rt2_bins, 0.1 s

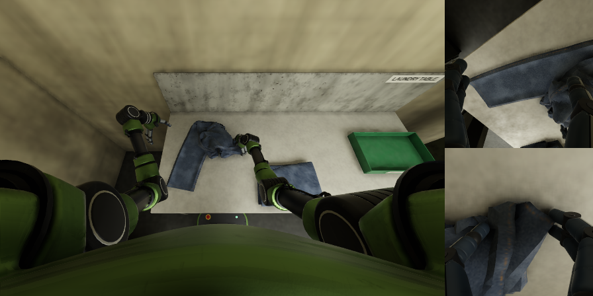R 581 -119 20, 1 1 -100, -82 -58 -1, 78, tips 0 -49 145, 12 46 147, -12 47 147. L 571 369 243, 0 1 -100, 79 -61 -1, 126, tips 0 75 145, 12 -74 147, -12 -74 147. Base. Head 0 63. Camera 98 1 985, 45 0 -89, 0 -100 0

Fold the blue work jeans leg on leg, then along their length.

0 128 128 128 128 128 128 118 128 133 127 128 124 128 128 125 128 128 128 128 128 128 128 0 128 128 128 128 128 128 128 128 128 128 128 128 128 128
